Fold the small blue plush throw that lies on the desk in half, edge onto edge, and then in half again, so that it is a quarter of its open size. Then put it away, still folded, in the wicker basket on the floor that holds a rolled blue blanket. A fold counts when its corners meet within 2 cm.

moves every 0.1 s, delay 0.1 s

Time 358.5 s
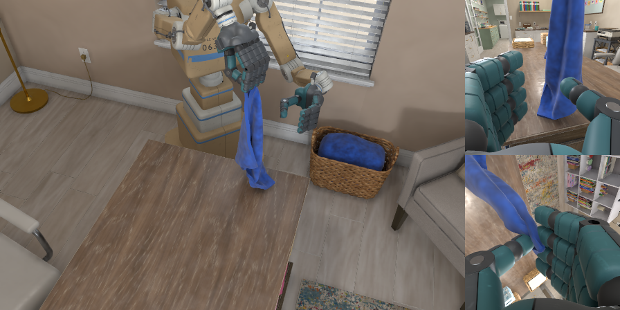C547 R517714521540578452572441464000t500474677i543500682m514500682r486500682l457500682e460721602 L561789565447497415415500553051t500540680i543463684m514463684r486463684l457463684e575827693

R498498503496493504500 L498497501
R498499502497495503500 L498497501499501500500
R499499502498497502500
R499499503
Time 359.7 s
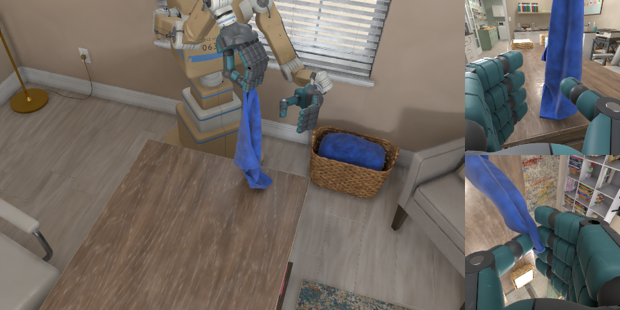C547 R518714521540578452578443473000t500474677i543500682m514500682r486500682l457500682e460721602 L560788565446496416416500554051t500540680i543463684m514463684r486463684l457463684e574827693

hold
hold
hold
hold
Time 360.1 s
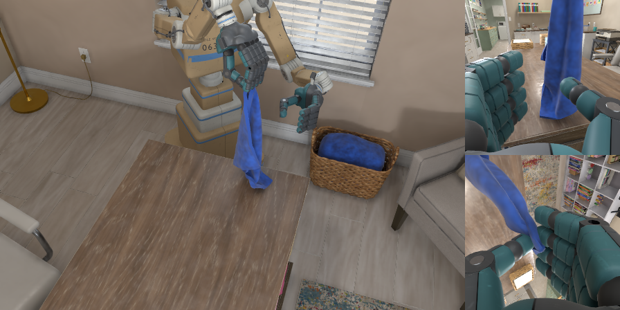C547 R518714521540578452578443473000t500474677i543500682m514500682r486500682l457500682e460721602 L560789565446496416416500554051t500540680i543463684m514463684r486463684l457463684e575827693

hold
hold
hold
hold
hold
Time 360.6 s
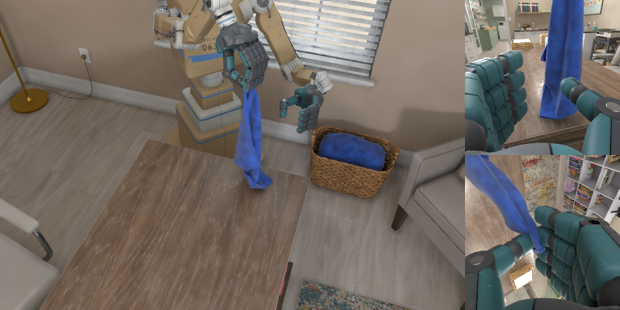C547 R518714521540578452578443473000t500474677i543500682m514500682r486500682l457500682e460721602 L560789565446496416416500554051t500540680i543463684m514463684r486463684l457463684e575827693

hold
hold
hold
hold
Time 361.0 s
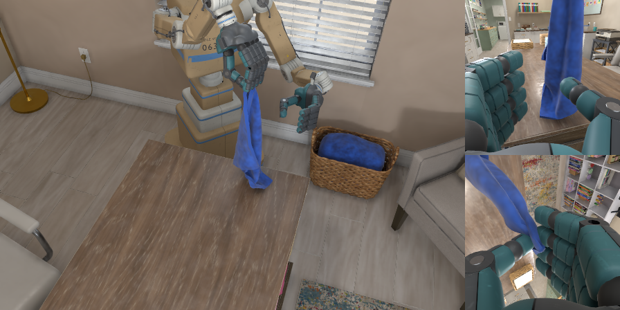C547 R518714521540578452578443473000t500474677i543500682m514500682r486500682l457500682e460721602 L560789565446496416416500554051t500540680i543463684m514463684r486463684l457463684e575827693

hold
R499499503498498501500 L500498500
R499498503497495503500 L500499499
R499498504496493505500 L499500499500499500500
R499498504495492505500 L499500499
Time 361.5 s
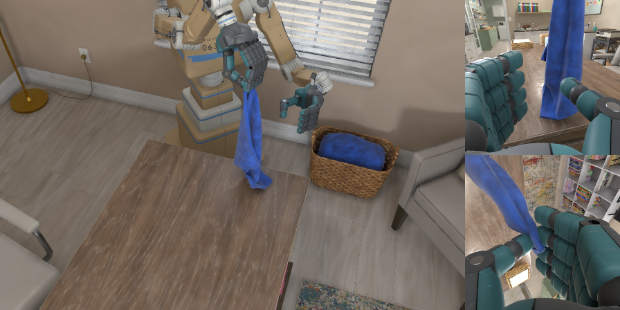C547 R518713521540578451582446480000t500474677i543500682m514500682r486500682l457500682e460721602 L561789564447496415415500553051t500540680i543463684m514463684r486463684l457463684e574827692

R499498504495491505500 L500500499
R499498504495491506500 L500500499
R499497504494490506500 L500500499
R499497504494490507500 L500500498
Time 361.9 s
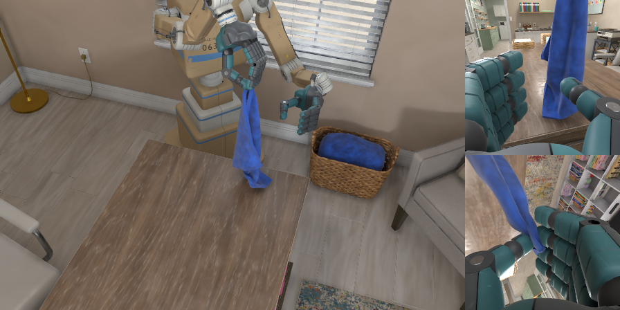C547 R518713522540577450588452497000t500474677i543500682m514500682r486500682l457500682e460722602 L561790563447496415415500553051t500540680i543463684m514463684r486463684l457463684e574827692

R498498504494490507500 L500500498500499500500
R499498505494490506500 L500499498
R499498504494490506500 L500500499
R499497503494490507500 L500500499
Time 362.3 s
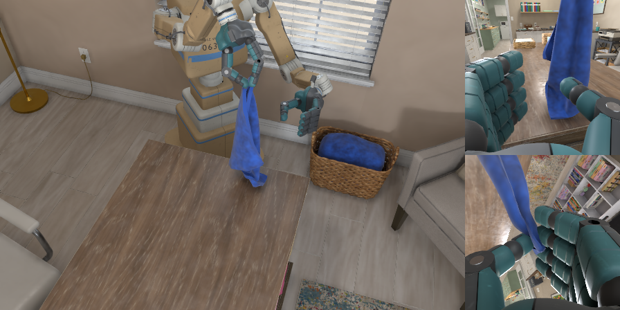C547 R518712523540576449591462514000t500474677i543500682m514500682r486500682l457500682e460723601 L561790562448496415415500552051t500540680i543463684m514463684r486463684l457463684e573826691

R499497504494490507500 L500500498
R500497504494490506500 L500500498500499500500
R499498504494490506500 L500500498
R499497504494490506500 L500500499
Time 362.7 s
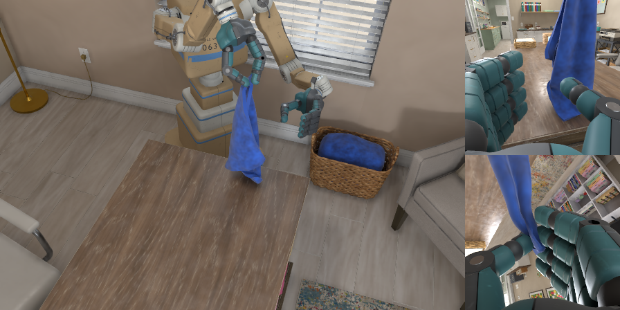C547 R518712523540576448591473531000t500474677i543500682m514500682r486500682l457500682e460724601 L561792560449496414414500551051t500540680i543463684m514463684r486463684l457463684e573826690

R499497504494490507500 L500500499
R499497504494490507500 L500500498
R500497504494490506500 L500500498500499500500
R499497503495491506500 L499500499
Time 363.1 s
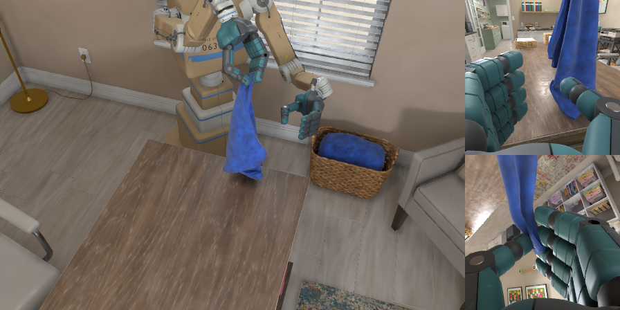C547 R519711524540575448587486547000t500474677i543500682m514500682r486500682l457500682e460725601 L562792559449496414414500551051t500540680i543463684m514463684r486463684l457463684e573826690

R499497503495491506500 L499500499
R499497504495492505500 L500500499
R499498503495493505500 L500499499
R499498503496494504500 L499499499
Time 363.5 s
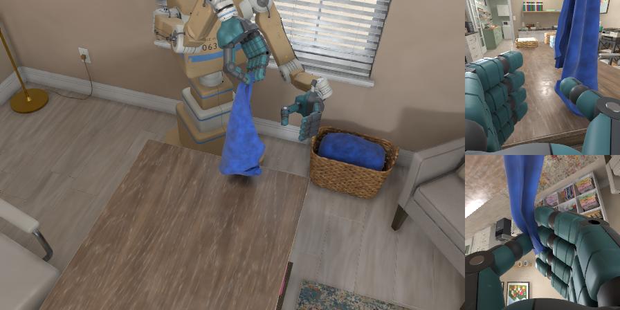C547 R519710525540575447581497558000t500474677i543500682m514500682r486500682l457500682e460725601 L562793558449496414414500551051t500540680i543463684m514463684r486463684l457463684e572826689

R499498503497494503500 L499499500
R499498503497495503500 L500500501
L500499501
hold
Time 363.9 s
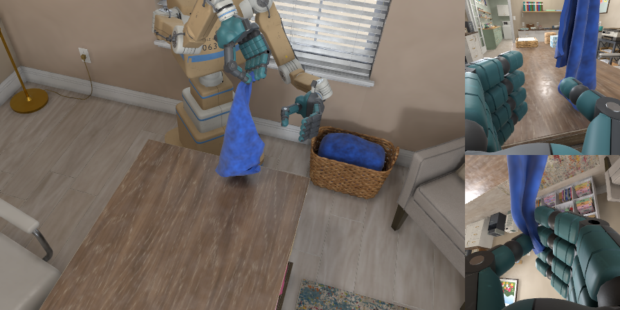C547 R519710525541574447577503563000t500474677i543500682m514500682r486500682l457500682e460725600 L562793558449496414414500551051t500540680i543463684m514463684r486463684l457463684e572826689

hold
hold
hold
hold
hold
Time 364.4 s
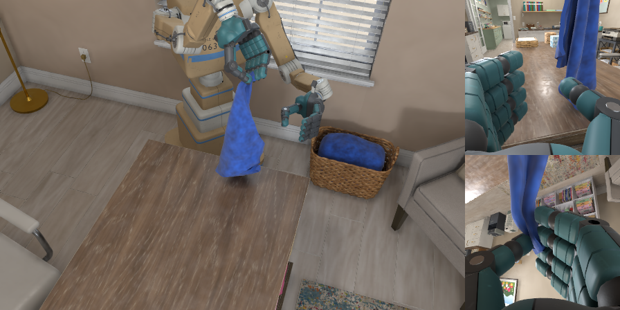C547 R519710525541574447578502563000t500474677i543500682m514500682r486500682l457500682e460725600 L562793558449496414414500551051t500540680i543463684m514463684r486463684l457463684e572826689

hold
hold
hold
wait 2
L494496495500501500500
